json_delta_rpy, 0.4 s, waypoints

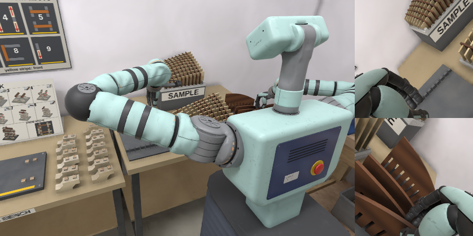R 470 -367 93, 4 0 -100, 100 -5 4, 12, tips 13 27 105, 18 51 106, 3 51 105. L 461 241 221, 1 0 -100, -100 0 -1, 12, tips 13 -27 105, 18 -51 105, 3 -52 105. Base. Camera -317 493 658, 77 -36 -52, -40 -91 4

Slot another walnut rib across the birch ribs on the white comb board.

{"right": {"position": {"x": -0.1, "y": 0.2, "z": 0.2}, "grip": 0.00, "thumb": {"thumb_x": 0.0, "thumb_y": 5.1, "thumb_z": 0.0}, "index": {"index_x": 0.0, "index_y": -8.1, "index_z": -0.4}, "middle": {"middle_x": 0.0, "middle_y": -6.4, "middle_z": 0.1}}, "left": {"position": {"x": -0.2, "y": 0.1, "z": 0.0}, "thumb": {"thumb_x": 0.1, "thumb_y": -0.1, "thumb_z": 0.0}, "middle": {"middle_x": -0.1, "middle_y": -0.3, "middle_z": 0.3}}, "base": {"forward": 0.0, "left": -0.2, "turn_left": 0.0}}
